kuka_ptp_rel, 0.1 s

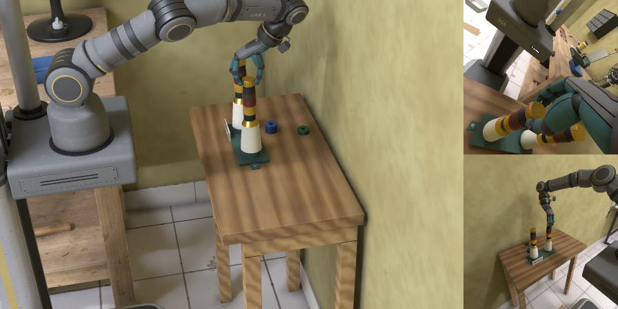R joints 10 56 38 59 -7 101 -137, 476 113 227, 0 -1 -100, -94 34 0, 25, tips 12 20 104, 20 58 105, 5 59 105. Torso joints 590. Base. Camera 172 -1542 1129, 13 82 -55, 98 -18 -5

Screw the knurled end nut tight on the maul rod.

PTP_REL {A1 3.41, A2 -3.53, A3 -0.24, A4 6.11, A5 4.59, A6 -7.48, A7 6.53}
GRIP(10.5)
SET_thumb({thumb_x 0.0, thumb_y 0.9, thumb_z -0.3})
SET_index({index_x 0.1, index_y -1.6, index_z 0.5})
SET_middle({middle_x 0.0, middle_y -1.4, middle_z 0.2})
